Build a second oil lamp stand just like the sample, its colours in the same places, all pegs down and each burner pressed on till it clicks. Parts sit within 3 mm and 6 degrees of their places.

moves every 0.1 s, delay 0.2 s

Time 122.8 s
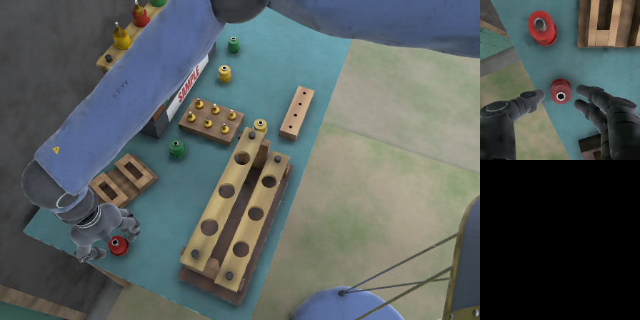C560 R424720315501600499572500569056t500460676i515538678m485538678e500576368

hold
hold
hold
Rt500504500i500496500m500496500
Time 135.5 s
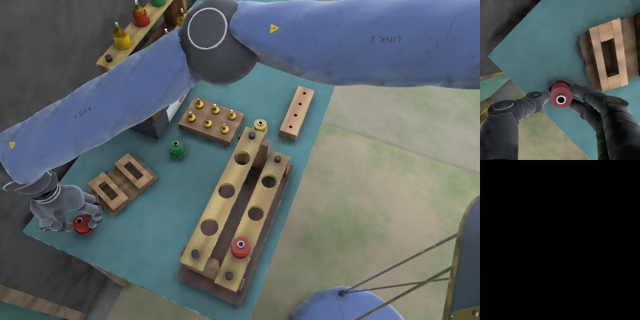C560 R398723329500600499590500543033t500472676i515526678m485527678e495587349

Rt500522492i500483494m500483495
R502497499t500521492i500482494m500484495
R502492499t500522492i500481494m500482495
R503486499
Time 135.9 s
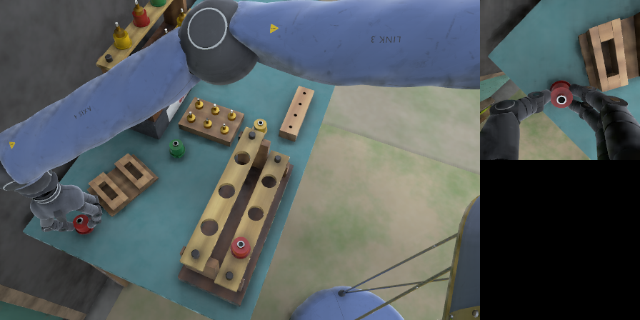C560 R398723330500600499590500543029t500474676i515526677m485525677e495587349

R509477500500499499500
R519471501500497499500m500483494
R533470503500495499500
R544471504500494499500
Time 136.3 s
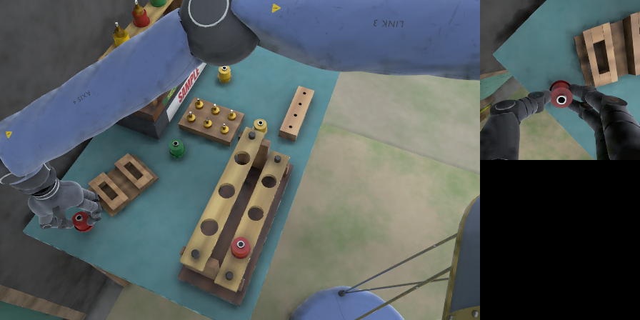C560 R400716330500600500590500544028t500474676i515525678m485524678e496583354

R548473504500493499500e518470545
R549475504500492499500
R551476503500492498500
R550477503500492498500
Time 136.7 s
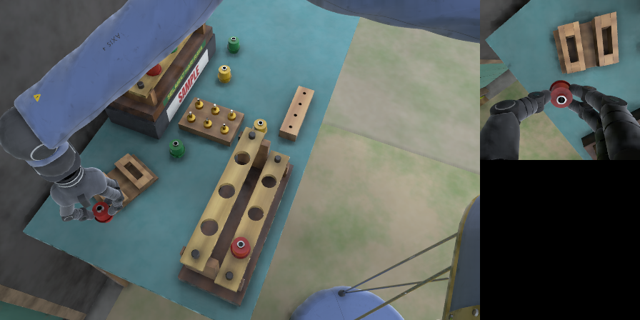C560 R419704332500600500585500553028t500474676i515525678m485524678e502568376

R549477504500492498500
R550477504500493498500
R551476503500493498500
R550476503500492498500
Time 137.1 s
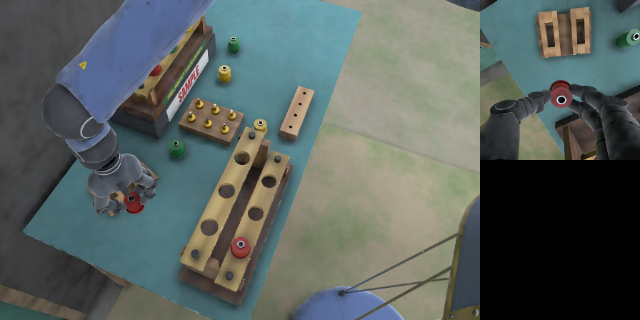C560 R441694334500600501578499563028t500474676i515525678m485524678e512557393

R551476503500492498500e523480526
R549477503500492498500e522481523
R550477503500492498500e523481522
R550477503500492498500
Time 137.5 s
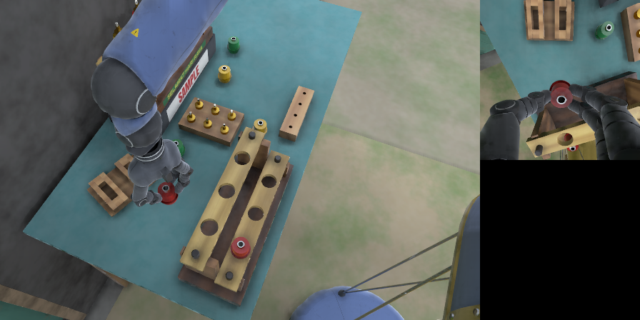C560 R463684337500600501570499571028t500474676i515525678m485524678e522547407

R552477503500492498500
R550481503500493498500
R541493503501494498500
R530504502501495498500
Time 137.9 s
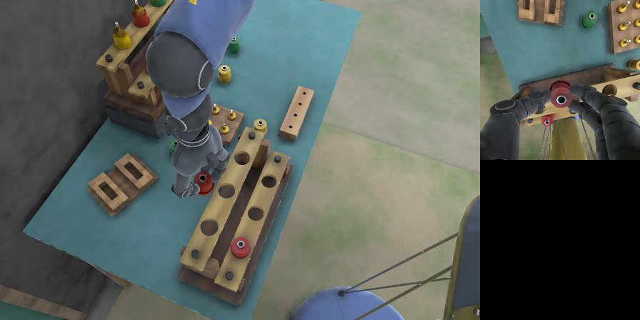C560 R485675339501600501561498579028t500474676i515525678m485524678e533539417

R515509500
R504507499
R501504498
hold
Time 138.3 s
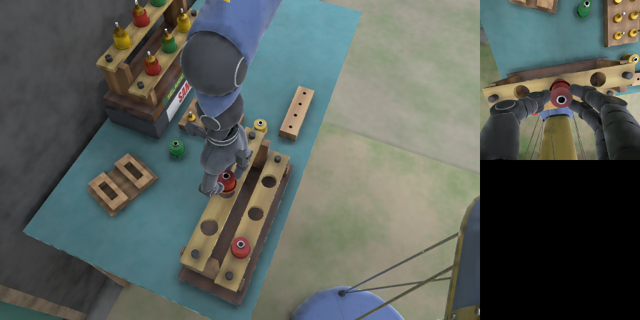C560 R495677340502600502557497582028t500474676i515525678m485524678e538539421

hold
R501498499
hold
hold
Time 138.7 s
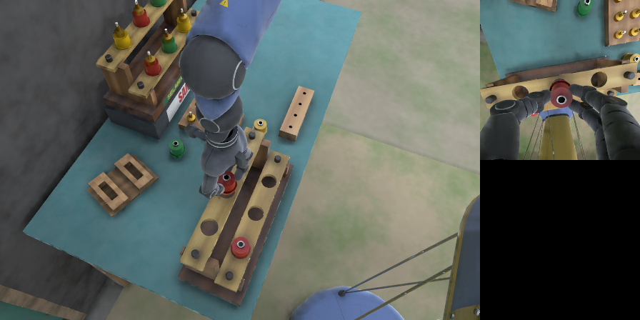C560 R495678340502600502557497582028t500474676i515525678m485524678e537540421

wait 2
R500498498
R499498498
Re500499500
hold
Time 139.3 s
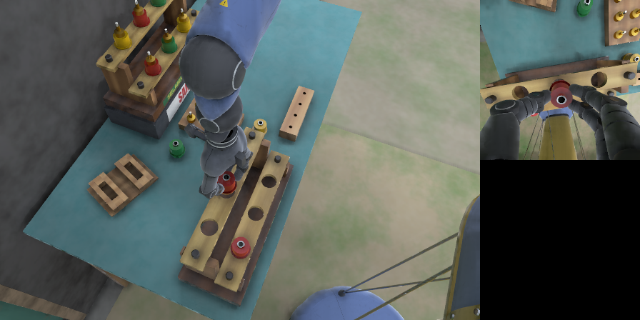C560 R495678340502600502557497582028t500474676i515525678m485524678e537540421

R501498498
hold
R501500498499500500500
R501504498498499500500
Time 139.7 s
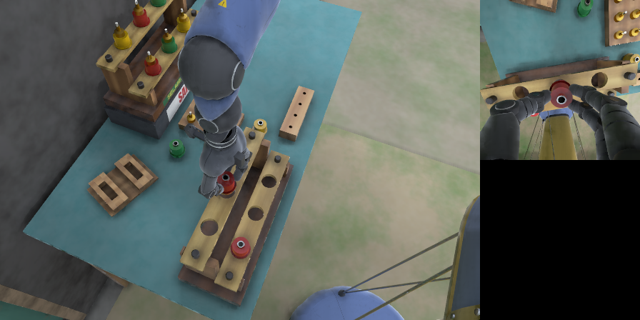C560 R495678340503600502557497582028t500474676i515525678m485524678e537539420

R501506499
R501506499499500500500
R501504498
R501504498
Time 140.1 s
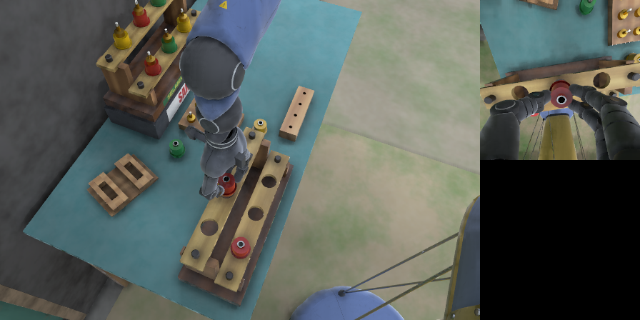C560 R495680340503600500556498583028t500474676i515525678m485524678e538541422

R500502498
hold
hold
R501498499
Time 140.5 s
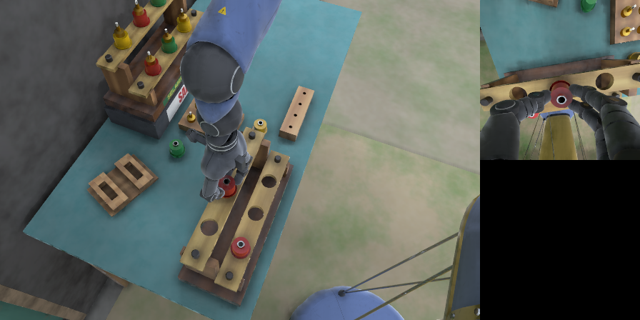C560 R495682340503600500556499583028t500474676i515525678m485524678e538543422

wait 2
R500503499
R500508499
R500507499
R500503498
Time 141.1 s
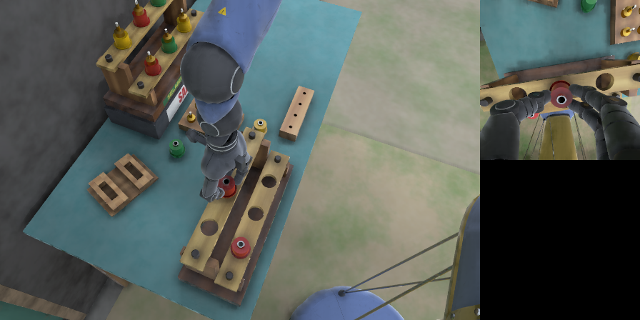C560 R495683340503600500556499583028t500474676i515525678m485524678e538544422

R501500498
hold
hold
Rt500516494i500486496m500487496
Rt500506499i500495499m500495499
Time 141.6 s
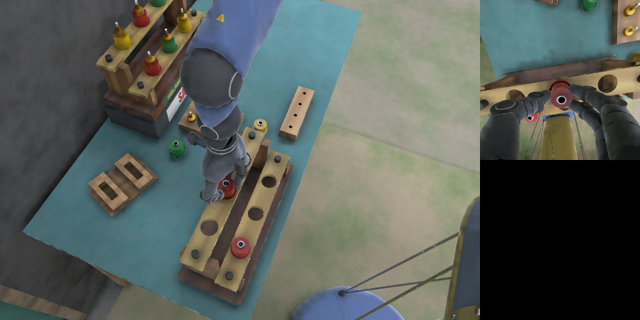C560 R495685340503600500556499583029t500474676i515526678m485525678e537546422

Rt500499500i500501500m500501500
Rt500498500i500502500m500502500
Rt500497500i500503500m500503500
Rt500496500i500504500m500504500
Rt500488500i500512500m500512500
Rt500490500i500510500
Ri500507500m500508500
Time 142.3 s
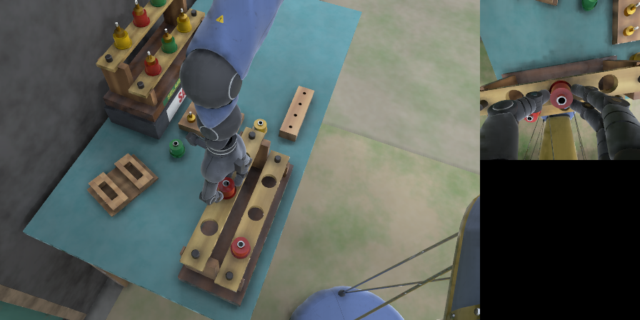C560 R495686340503600500556499583037t500470676i515530678m485529678e537546422

hold
R500497499
R500491499
R500483500
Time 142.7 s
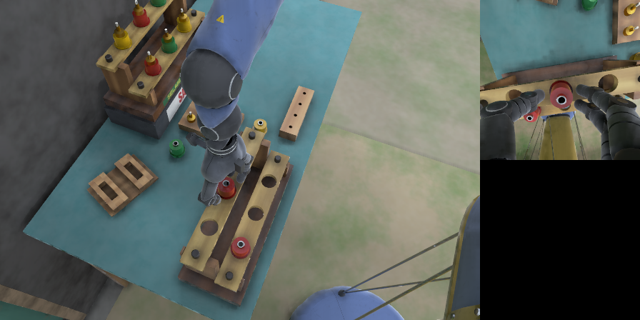C560 R495686340503600500556499583055t500461676i515538678m485538678e537546422

R495479506500503500500e508486504
R488479515500506500500
R480491525500509500500
R475505532500511500500
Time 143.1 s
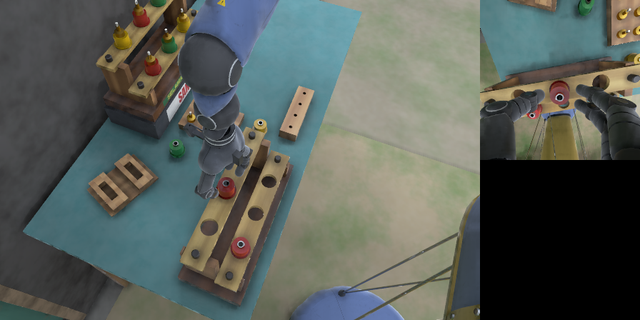C560 R493679342502600500559499581055t500461676i515538678m485538678e539541423

R474515534500512500500
R474519534501512500500e504514506
R475521533501512501500e502516504
R475521532501512501500e502517504
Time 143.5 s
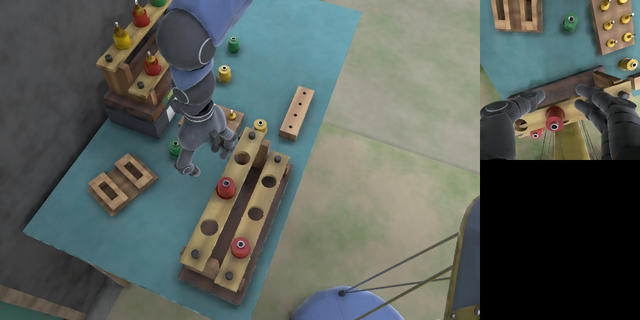C560 R482683356503600499572499570055t500461676i515538678m485538678e543543426

R477522531500512501500
R477522532501512501500
R476522533501512502500
R476523531501511502500
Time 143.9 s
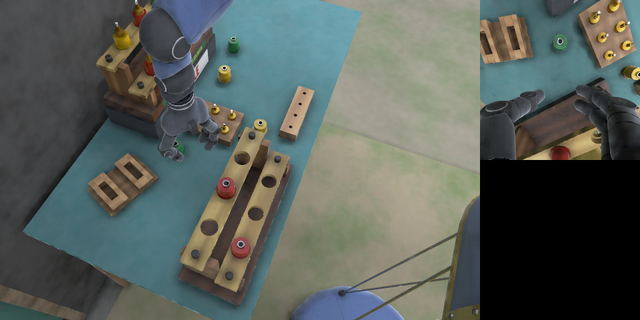C560 R471693371503600498583499555055t500461676i515538678m485538678e543550427

R476523531501511501500
R477523529501511501500
R482521522501508501500e491520494
R489518513501505501500e492515493
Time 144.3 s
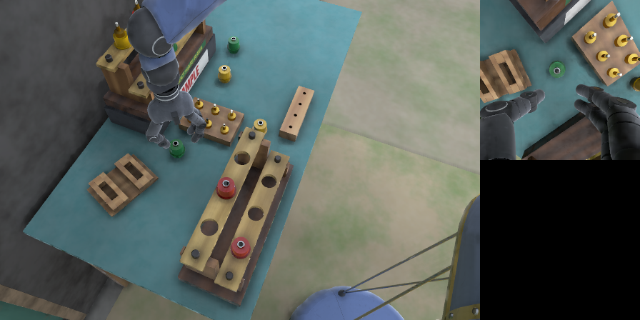C560 R459704386502600498592499540055t500461676i515538678m485538678e542559427

R495513505
R499506500
R502503498
R501499499
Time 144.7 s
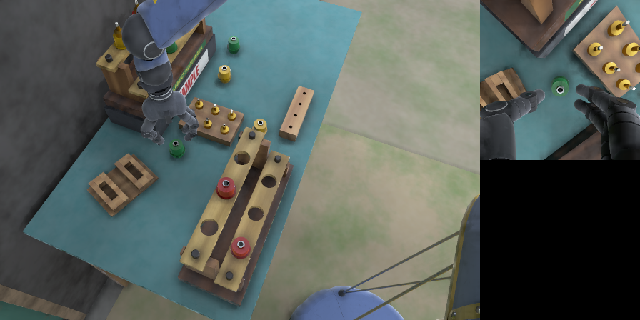C560 R455712391502600498594499534055t500461676i515538678m485538678e539565424

R501499499
hold
hold
hold
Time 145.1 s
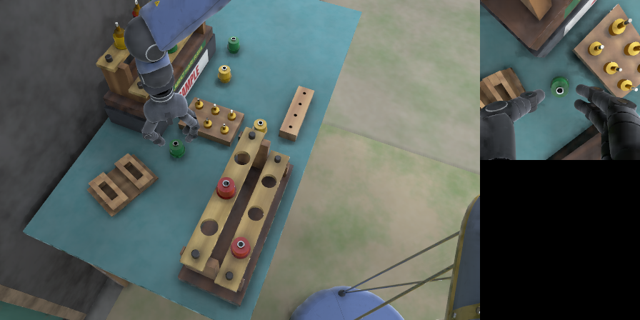C560 R455712391501600499594499534055t500461676i515538678m485538678e539566424

R500507499500501501500
R500516499
R500519499
R499515499
R501510498
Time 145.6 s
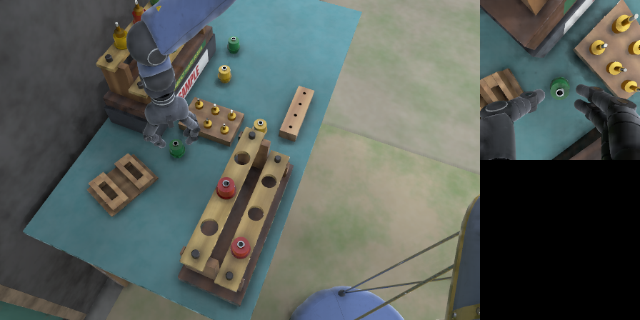C560 R455716391501600499594500533055t500461676i515538678m485538678e539569424

R501504498
R501501498
hold
hold
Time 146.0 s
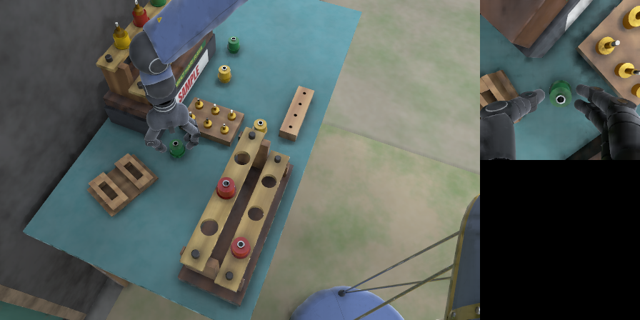C560 R455722391501600499594500533055t500461676i515538678m485538678e538572423

hold
Rt500508500i500492500m500492500
Rt500511500i500488500m500488500
Rt500511500i500488500m500488500
Rt500511500i500488500m500488500
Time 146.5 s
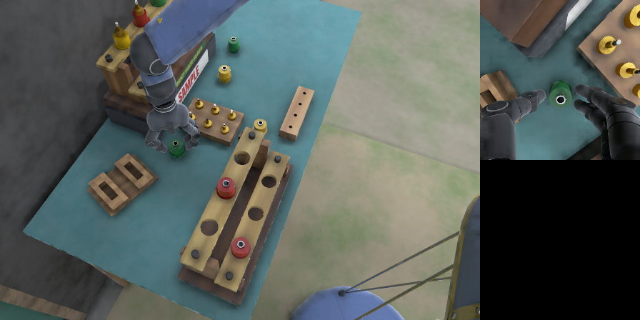C560 R455722391501600499594500533049t500464676i515535678m485535678e538573423

Rt500502500i500498500m500498500
Rt500509497i500493498m500493498
Rt500518493i500487495m500487495
Rt500523491i500483494m500483494
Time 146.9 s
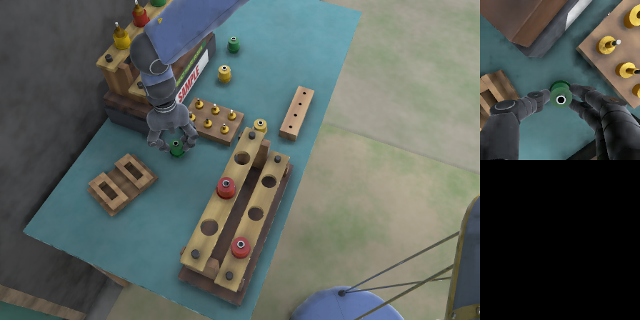C560 R455722391501600499594500533032t500472677i515526679m485526678e538573423

R500494499i500483494
R500489499t500522492i500481494m500482494
R502479498
R504469495500499500500
